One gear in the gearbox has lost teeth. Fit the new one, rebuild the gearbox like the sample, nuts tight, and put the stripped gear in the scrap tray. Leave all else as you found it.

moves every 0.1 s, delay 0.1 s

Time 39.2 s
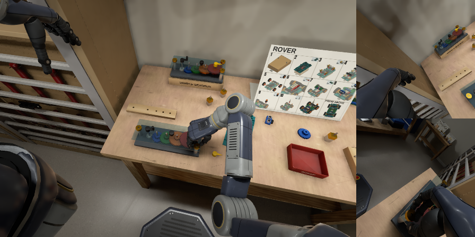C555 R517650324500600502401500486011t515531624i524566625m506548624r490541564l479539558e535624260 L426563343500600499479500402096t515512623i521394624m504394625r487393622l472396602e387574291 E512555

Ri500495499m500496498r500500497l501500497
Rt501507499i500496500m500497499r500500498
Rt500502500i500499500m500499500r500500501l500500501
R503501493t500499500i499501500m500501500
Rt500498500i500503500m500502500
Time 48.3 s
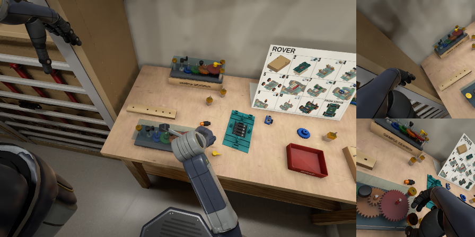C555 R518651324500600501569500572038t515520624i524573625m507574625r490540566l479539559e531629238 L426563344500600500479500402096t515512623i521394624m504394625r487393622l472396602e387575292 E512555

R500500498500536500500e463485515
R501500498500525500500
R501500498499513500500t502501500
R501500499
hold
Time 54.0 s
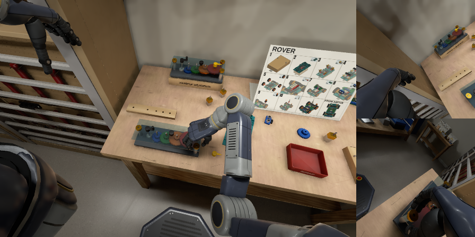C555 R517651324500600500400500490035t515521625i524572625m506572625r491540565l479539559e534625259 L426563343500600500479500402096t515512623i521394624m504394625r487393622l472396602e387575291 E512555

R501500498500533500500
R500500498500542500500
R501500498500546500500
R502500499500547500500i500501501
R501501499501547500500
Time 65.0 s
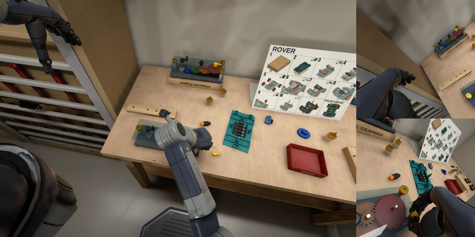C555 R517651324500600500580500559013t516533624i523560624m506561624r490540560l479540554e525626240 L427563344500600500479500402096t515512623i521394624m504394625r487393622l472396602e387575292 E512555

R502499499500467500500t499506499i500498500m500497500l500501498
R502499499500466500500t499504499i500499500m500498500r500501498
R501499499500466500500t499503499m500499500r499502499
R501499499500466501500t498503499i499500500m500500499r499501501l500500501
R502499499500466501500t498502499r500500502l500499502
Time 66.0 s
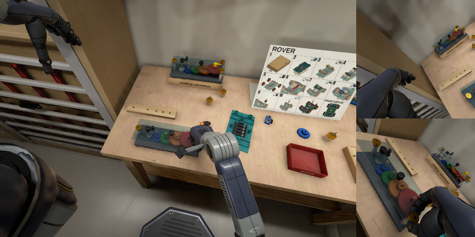C555 R516650324500600500464500593016t516531624i523561625m506562625r490541562l479540556e547632233 L426563344500600500479500402096t515512623i521394624m504394625r487393622l472396602e387575292 E512555

R502499500500466500500t497506498i500498499m500498499e481498513
R502499500500466501500t497504499i500499500m500499500
R502499501500466501500t497503499r500499500l501500500
R502499501500466500500t498502499m500500499r500499502l501499501
R502499501500466500500i500499500l501499502
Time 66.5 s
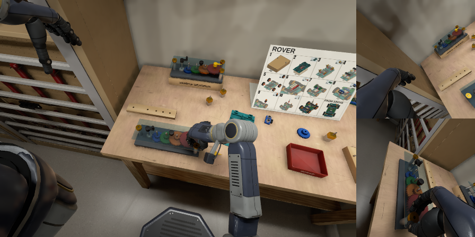C555 R516650324501600500414500552016t516530624i524562625m506562625r490541559l479541554e537630244 L426563344500600500479500402096t515512623i521394624m504394625r487393622l472396602e387575292 E512555

R502499501500466500500r500500502l500499502
R501499501500466501500t497503499m500499500r500500502
R501499501500468501500t497508498i499496499m500497500r500500501e491488531
R501499501500474500500t498513497i499494498m500495499r500500498l500501498
R501499500500482500500t498513496m500494498
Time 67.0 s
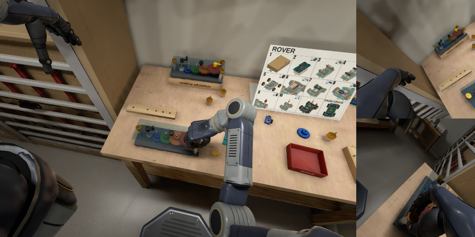C555 R516650323500600501400500494015t517531624i524562626m506562625r490541561l479540555e532625259 L426563344500600500479500402096t515512623i521394624m504394625r487393622l472396602e387575292 E512555

R501499501500491500500t497510497i499495498m500496498r500500497
Rt497506498i499496499m500497499r500501497l500501498
Rt496504499i499497499m500498499
R501499500500500500500t496503499i500497499r500501499
Rt496504499r500500501l501499501
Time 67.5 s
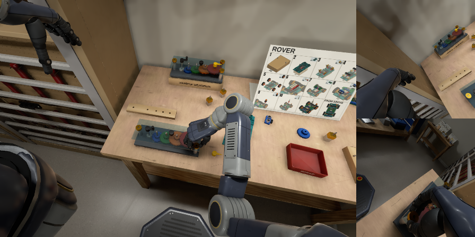C555 R516650323500600500401500486016t516531624i524562625m507563625r490542557l478541552e532624261 L426563344500600500479500402096t515512623i521394624m504394625r487393622l472396602e387575292 E512555

Rt497510497i499494498m500495498
Rt498516495i498491497m499492497
Rr500501499l500501499
Rr500501498
R500498501m500492497l500501498
R500497502r499500498
hold
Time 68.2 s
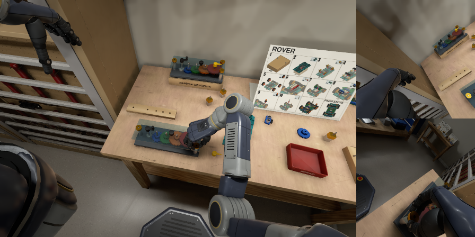C555 R516650323500600500401500486015t516532624i524562625m506562625r490543557l479542552e532624261 L426563344500600500479500402096t515512623i521394624m504394625r487393622l472396602e387575292 E512555

R500496501
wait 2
R500498501t499511497i499494498m500494498
R500499501500502500500t500503499i500498499m500498499
R500499501500511500500t500499500i500501500m500501500
R500499501500523501500t500498500i500503500m500503500
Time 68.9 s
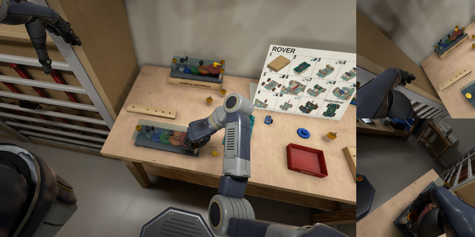C555 R516650323501600500401501489016t516531624i524562625m507563625r489542556l478542551e532625259 L426563344500600500479500402096t515512623i521394624m504394625r487393622l472396602e387575292 E512555

R501499500500536501500t499497500i500504500m500504500
R502500498500546500500t500496500i500504500m500505500r500500501
R501500498500550500500t499493500i500506500m500506500r501498503l501498503e515513455
R501499499501550500500r500498506l501498505
R501499499501549500500r500499504l500499504
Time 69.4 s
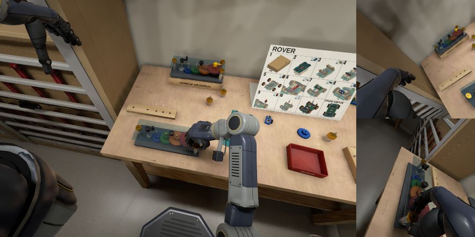C555 R516650324500600500422500563030t516524624i524569625m507570625r490541558l479540553e540631239 L426563343500600499479500402096t515512623i521394624m504394625r487393622l472396602e387575291 E512555

R500500499500547500500t500499500l500499502
R499500499500547500500r500500502l500500502
R500500499500548500500
R500500499501549500500r500500502l500500502
R500500499501551500500r500500502l500500502e469495507
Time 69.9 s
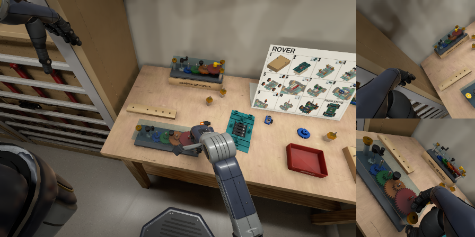C555 R517650324500600500503500600034t515522624i524571625m507571625r490541563l479539557e544632233 L426563344500600499479500402096t515512623i521394624m504394625r487393622l472396602e387575292 E512555

R500499499500551500500r500500502
R500500498499551500500r500500502l500500502
R501500498499552500500
R501500498499551500500
R500500498499543500500
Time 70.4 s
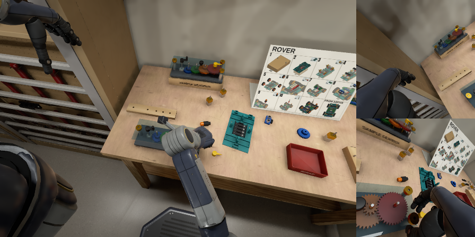C555 R517650324500600501585500553034t515522624i524571625m507571625r490541566l478539560e520624242 L426563344500600500479500402096t515512623i521394624m504394625r487393622l472396602e387575292 E512555

R500500498500533500500
R501500499500519500500
R501499499499507500500e491493505
hold
R500500498
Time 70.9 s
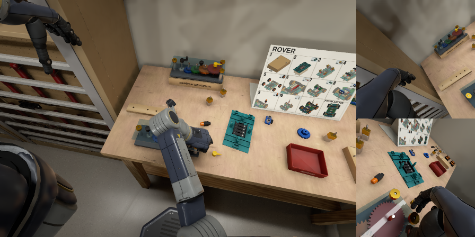C555 R517650324500600500599500514034t515522624i524571625m507571625r490541566l478539560e512619247 L427563344500600500479500402096t515512623i521394624m504394625r487393622l472396602e387575291 E512555

hold
hold
Rt500505500i500496500m500495500
hold
R501499499t500505500i500496500m500495500
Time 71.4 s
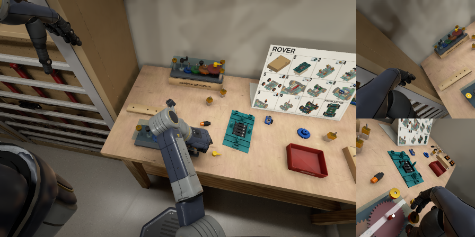C555 R517650324501600500599499514027t515526624i524568625m507567625r490541566l478539560e512619247 L426563344500600500479500402096t515512623i521394624m504394625r487393622l472396602e387575291 E512555

Rt500504500i500496500m500495500
Rt500504500i500496500
Rt500501500i499500500m500499500
Rt500509497i499498499m499496498r500500499l501500498
Rt501517495i499494498m499493497r500500497
R501500499500497500500t502520493i499492498m499490496l501500497
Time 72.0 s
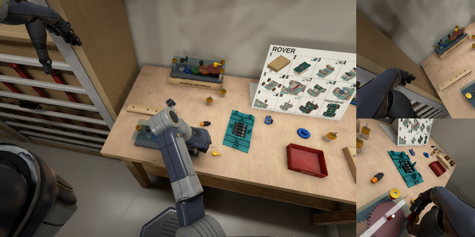C555 R517650324500600500599500514019t516530624i523564625m506564625r490541565l479539559e512619247 L426563344500600500479500402096t515512623i521394624m504394625r487393622l472396602e387575291 E512555

R501499499500490500500r500500497
R502499499501481500500t501517495r500500497l500500497
R502499499501470501500i499493498m500490496
R502499499500463500500t499516495m500491497r500500497l500500498
R501499499500460500500t499519493m500491496r500501497l500501498
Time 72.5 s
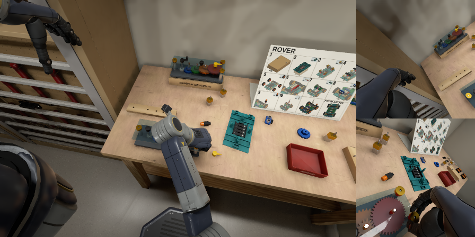C555 R517650324500600500587500549016t517531624i523562624m506563625r490540561l479539555e523626240 L427563344500600500479500402096t515512623i521394624m504394625r487393622l472396602e387575292 E512555

R501499499500460500500t499520493l500501498
R501499499500460500500r500501497l500501498
R501499499500460500500t498520493l500501498
R502499499500460500500r500501498
R502499500501460501500
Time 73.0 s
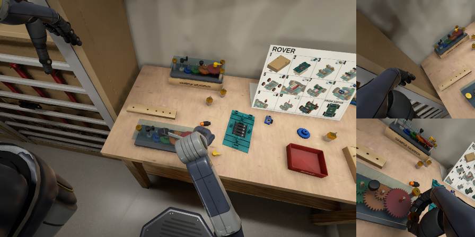C555 R516650324501600499529500596016t517531624i523561624m506563625r490542557l478541552e542632234 L426563344500600500479500402096t515512623i521394624m504394625r487393622l472396602e387575292 E512555

R502499500501460501500
R502499500500460500500
R502499501500460500500
R502499501500460501500e483498510
R502499501501460501500
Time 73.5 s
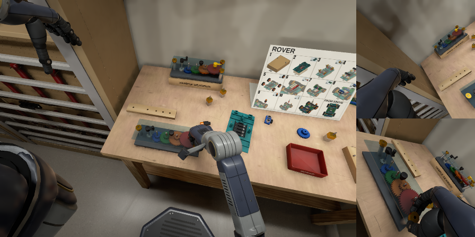C555 R516650324501600499454501589016t517531624i523561624m506562625r490542556l478541551e544632235 L426563344500600500479500402096t515512623i521394624m504394625r487393622l472396602e387575292 E512555

R502499501501459501500t497519493r500501500l500501500
R502499502500459501500
R501499502500460500500
R501499502500460500500
R501498502500460501500
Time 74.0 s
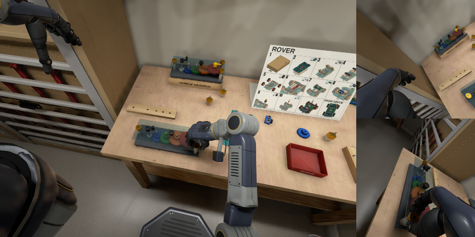C555 R516650323501600500405501531016t517531624i523561624m506562624r490543556l478542551e533628252 L426563344500600500479500402096t515512623i521394624m504394625r487393622l472396602e387575292 E512555

R501498502500462501500e492486536
R500498502501464501500t496519493e503489532
R499498503501472501500e522496524
R499498503500481500500e533499518
R499498502500487500500e528499513
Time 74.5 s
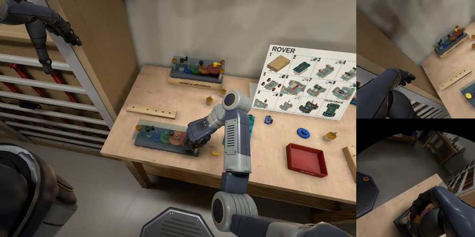C555 R516650323500600500405500469016t517531624i523562625m506563625r490543556l478542551e540624266 L426563344500600500479500402096t515512623i521394624m504394625r487393622l472396602e386575292 E512555

hold
R499498502t495519494i499493498m500491497
hold
hold
Rt497511497i499496499m500495498
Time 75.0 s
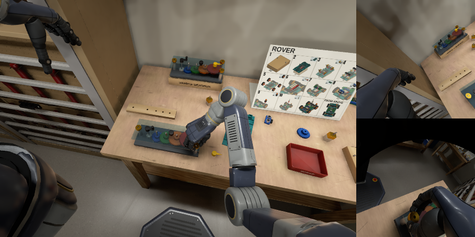C555 R516650323501600500408500461016t516531624i523562625m506563625r490543556l478542551e543624267 L426563344500600500479500402096t515512623i521394624m504394625r487393622l472396602e386575292 E512555

R499499502t500501500i500499500m500499500
Rt501499500i500502500m500501500
Rt500498500i500503500m500503500
Rt499497499i500504499m500504499
Rt498495499i500506500m500506500r500499502l500499501
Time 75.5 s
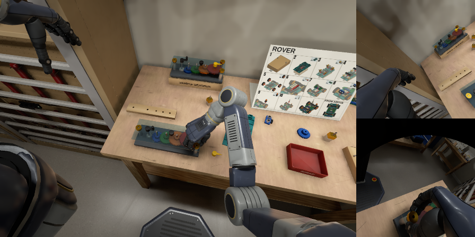C555 R516650323500600500408500461023t518527625i524565625m506566625r490543556l478542551e543624267 L426563344500600499479500402096t515512623i521394624m504394625r487393622l472396602e387575291 E512555

Rt498494499i500506500m500505500l500498503
Rt498496500i500504501r500498506l501498505
Rr500499504l500499503
hold
R501499499500501500500m500501500r500500502l500500502
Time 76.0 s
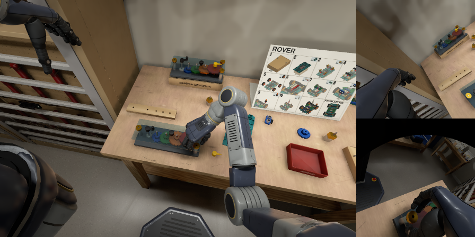C555 R516650324500600500408500461034t515522624i524571625m506571625r490541562l478540556e543624267 L426563343500600500479500402096t515512623i521394624m504394625r487393622l472396602e387575291 E512555

R501498498500505500500
R501497498500509500500r500500502
R501497498500513500500r500500502l501499503
R501497499500516500500r500499503
R500496499501517500500r500500502l500500501
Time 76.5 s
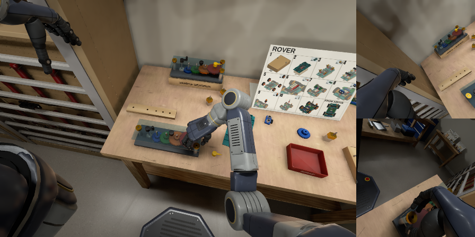C555 R516648323500600500402500480034t515522624i524571625m506572625r490540565l479539559e544626263 L426563343500600500479500402096t515512623i521394624m504394625r487393622l472396602e387575291 E512555

R500496499501517500500r500500501
R501496499500517501500
R501495499500516501500
R500495498500516500500
R500495499500517500500
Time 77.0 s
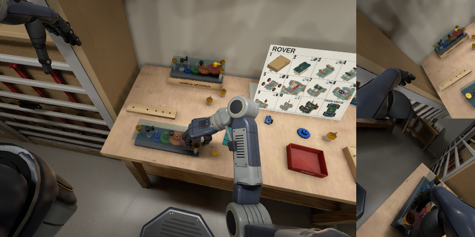C555 R516646323500600500401500513034t515522624i524571625m506572625r490540566l478540559e544628256 L426563344500600499479500402096t515512623i521394624m504394625r487393622l472396602e387575291 E512555

R501496499500517500500
R501496498500516500500
R501496499501516500500
R501496499501517500500
R501496499500517500500
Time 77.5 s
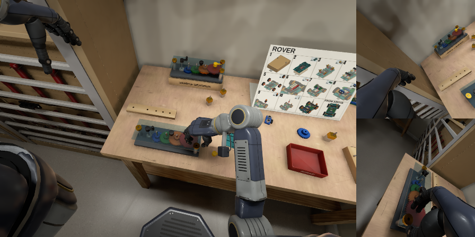C555 R516644324500600500410500544034t515522624i524571625m506572625r490540566l478540559e545630249 L426563344500600499479500402096t515512623i521394624m504394625r487393622l472396602e387575291 E512555

R501496499500515500500
R500497498500511500500
R500498499500507500500
R501499499
hold
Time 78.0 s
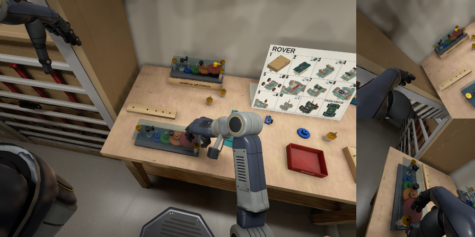C555 R516643324500600500420500560034t515522624i524571625m506572625r490540566l478540559e546631246 L426563344500600500479500402096t515512623i521394624m504394625r487393622l472396602e387575291 E512555

hold
Ri500501500
Rt512505501i501510501m500504501r500500501
Rt537523495i502531498m500518505r500497513l501499505
Rt550543480i503555485m500549499r497521545l498504525
Rt539558463i501552479m499563486r493572549l488536544
Rt506561455i500534480m498553479r493603515l484575527
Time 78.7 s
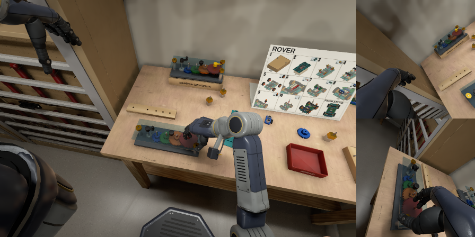C555 R516643324500600500420500560044t561551614i526615619m506606629r489546599l476539576e546631246 L426563344500600500479500402096t515512623i521394624m504394625r487393622l472396602e387575291 E512555

Rt489543467i500516488m498533478r495582486l484577499
Rt488521483i500507494l488547481
Rt494503500i497495505m499500500r500508493
Rt498488509i491464523m499464519r501480514l499498502
Rt491474514i491434524m500414510r504433518l504463518
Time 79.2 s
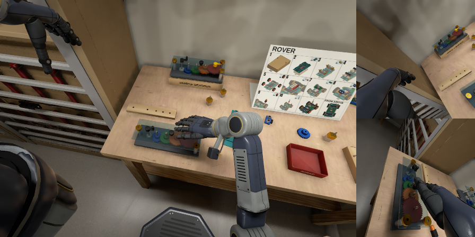C555 R516643324500600500420500560024t558601576i524633608m504647608r482642600l461622586e546631246 L426563344500600500479500402096t515512623i521394624m504394625r487393622l472396602e387575291 E512555

Rt480461509i495427513m502406473r506405486l513426503
Rt468455497i499445500m503437453r506424451l516427471
Rm502477464r503466451l508458458
Rm501495487l505489473
Rt494495497m500498493r501500493l503499492
